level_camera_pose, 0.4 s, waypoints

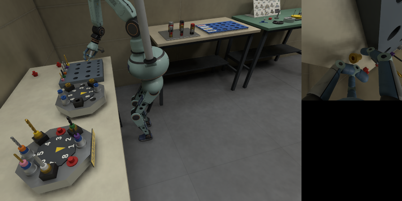R -543 560 1238, -43 82 -38, -61 -58 -55, 47, tips 0 27 99, 29 17 147, -29 17 146. Base. Camera 1437, -3 63 77, 100 5 0
R364640560457582462439442445047t500500500i500500500m500500500 B500500500

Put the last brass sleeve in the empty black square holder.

R364642560457582462439442445048t500501503
